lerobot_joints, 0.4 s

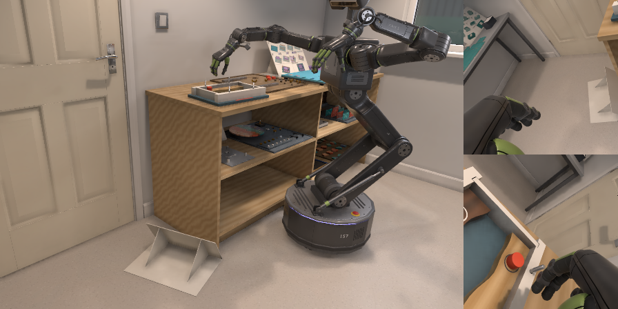R joints 103 34 -102 75 83 -53 9, 651 -178 943, 13 -19 -97, 84 54 1, 38, tips 15 21 124, 24 73 125, 6 74 125, -10 40 66, -21 39 59. L joints 67 121 -38 125 110 -72 15, 283 431 1057, 0 0 -100, -100 0 0, 96, tips 15 12 123, 21 -106 124, 4 -106 125, -13 -107 122, -28 -104 102. Torso joints 323. Base. Camera 840 1793 1254, -13 -92 -37, -99 12 3
{"right_j1.pos": 103.1, "right_j2.pos": 34.5, "right_j3.pos": -101.8, "right_j4.pos": 75.3, "right_j5.pos": 82.9, "right_j6.pos": -53.0, "right_j7.pos": 8.8, "right_grip.pos": 39, "right_thumb_x.pos": 14.9, "right_thumb_y.pos": 20.8, "right_thumb_z.pos": 124.5, "right_index_x.pos": 23.7, "right_index_y.pos": 72.9, "right_index_z.pos": 125.2, "right_middle_x.pos": 6.4, "right_middle_y.pos": 73.7, "right_middle_z.pos": 125.5, "right_ring_x.pos": -10.2, "right_ring_y.pos": 39.8, "right_ring_z.pos": 65.8, "right_little_x.pos": -21.2, "right_little_y.pos": 39.2, "right_little_z.pos": 59.3, "left_j1.pos": 66.6, "left_j2.pos": 120.9, "left_j3.pos": -38.0, "left_j4.pos": 125.5, "left_j5.pos": 109.8, "left_j6.pos": -71.7, "left_j7.pos": 14.5, "left_grip.pos": 100, "left_thumb_x.pos": 15.1, "left_thumb_y.pos": 12.0, "left_thumb_z.pos": 123.1, "left_index_x.pos": 21.1, "left_index_y.pos": -105.7, "left_index_z.pos": 124.2, "left_middle_x.pos": 4.0, "left_middle_y.pos": -106.2, "left_middle_z.pos": 125.3, "left_ring_x.pos": -12.5, "left_ring_y.pos": -106.9, "left_ring_z.pos": 121.5, "left_little_x.pos": -28.1, "left_little_y.pos": -104.4, "left_little_z.pos": 102.2, "t1.pos": 323.1, "forward.pos": 0.0, "left.pos": 0.0, "turn_left.pos": 0.0}

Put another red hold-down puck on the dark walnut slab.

{"right_j1.pos": 106.0, "right_j2.pos": 52.3, "right_j3.pos": -102.9, "right_j4.pos": 92.3, "right_j5.pos": 82.3, "right_j6.pos": -54.5, "right_j7.pos": 11.0, "right_grip.pos": 39, "right_thumb_x.pos": 15.0, "right_thumb_y.pos": 20.6, "right_thumb_z.pos": 124.5, "right_index_x.pos": 23.7, "right_index_y.pos": 72.2, "right_index_z.pos": 125.9, "right_middle_x.pos": 6.3, "right_middle_y.pos": 73.2, "right_middle_z.pos": 125.5, "right_ring_x.pos": -10.4, "right_ring_y.pos": 39.9, "right_ring_z.pos": 66.1, "right_little_x.pos": -20.5, "right_little_y.pos": 39.1, "right_little_z.pos": 58.4, "left_j1.pos": 66.6, "left_j2.pos": 120.9, "left_j3.pos": -38.1, "left_j4.pos": 125.4, "left_j5.pos": 109.8, "left_j6.pos": -71.6, "left_j7.pos": 14.4, "left_grip.pos": 100, "left_thumb_x.pos": 15.1, "left_thumb_y.pos": 12.0, "left_thumb_z.pos": 123.1, "left_index_x.pos": 21.1, "left_index_y.pos": -105.7, "left_index_z.pos": 124.2, "left_middle_x.pos": 4.0, "left_middle_y.pos": -106.2, "left_middle_z.pos": 125.3, "left_ring_x.pos": -12.5, "left_ring_y.pos": -106.9, "left_ring_z.pos": 121.5, "left_little_x.pos": -28.1, "left_little_y.pos": -104.4, "left_little_z.pos": 102.2, "t1.pos": 322.9, "forward.pos": -0.1, "left.pos": 0.0, "turn_left.pos": 0.0}
